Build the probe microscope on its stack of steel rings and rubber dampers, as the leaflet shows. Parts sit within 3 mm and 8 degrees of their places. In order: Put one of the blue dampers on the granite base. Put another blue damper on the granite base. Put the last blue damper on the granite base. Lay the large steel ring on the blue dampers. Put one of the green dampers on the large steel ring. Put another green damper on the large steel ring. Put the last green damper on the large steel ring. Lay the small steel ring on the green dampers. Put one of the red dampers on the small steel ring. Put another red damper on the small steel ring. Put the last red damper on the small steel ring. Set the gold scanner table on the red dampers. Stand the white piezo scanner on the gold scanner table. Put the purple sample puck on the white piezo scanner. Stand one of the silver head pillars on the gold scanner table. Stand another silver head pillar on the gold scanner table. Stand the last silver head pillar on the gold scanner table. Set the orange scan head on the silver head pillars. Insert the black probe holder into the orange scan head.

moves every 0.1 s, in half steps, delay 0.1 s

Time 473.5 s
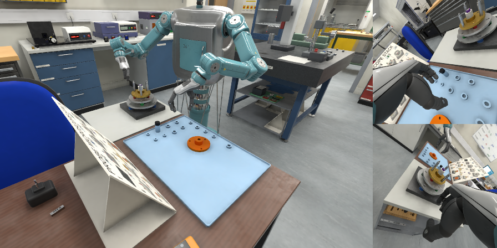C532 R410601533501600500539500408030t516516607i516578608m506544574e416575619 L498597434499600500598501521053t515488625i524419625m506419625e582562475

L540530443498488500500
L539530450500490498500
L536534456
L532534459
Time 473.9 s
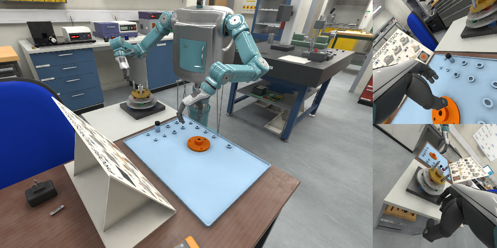C532 R410601533501600500539500408030t516516607i516578608m506544574e416575619 L507604422500600500596500529053t515488625i524419625m506419625e583562475

L529536463498500500500
L526536468
L522536474
L517532479
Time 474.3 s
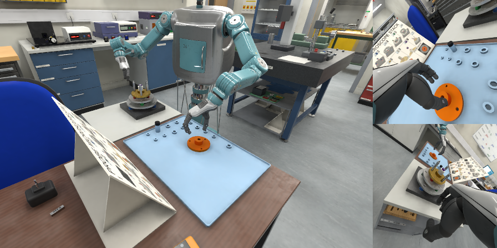C532 R410601533501600500539500408030t516516607i516578608m506544574e416575619 L513611414499600500595501530053t515488625i524419625m506419625e581562475

L510520488
L503508495
hold
hold
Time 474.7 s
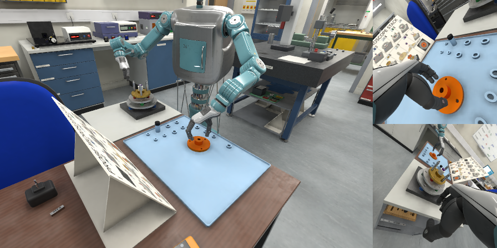C532 R410601533501600500539500408030t516516607i516578608m506544574e416575619 L516616412500600500596501530053t515488625i524419625m506419625e580563475

hold
L500506500
L502514502
L502520502
L502522502
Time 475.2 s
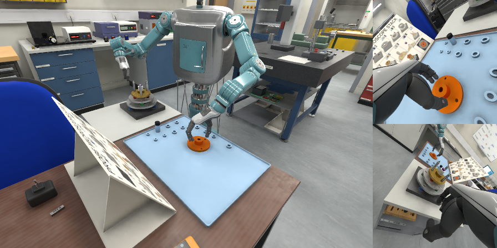C532 R410601533501600500539500408030t516516607i516578608m506544574e416575619 L516617412500600500595500530053t515488625i524419625m506419625e579563475

L500522500
L498518500
L498510500
hold
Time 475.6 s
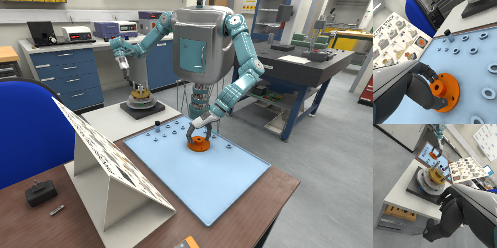C532 R410601533501600500539500408030t516516607i516578608m506544574e416575619 L516621412500600499595501530053t515488625i524419625m506419625e578565476

hold
Lt500495500i500503501m500503500
Lt500493500i500505501m500505500
hold
Lt500495500i500506500m500505500
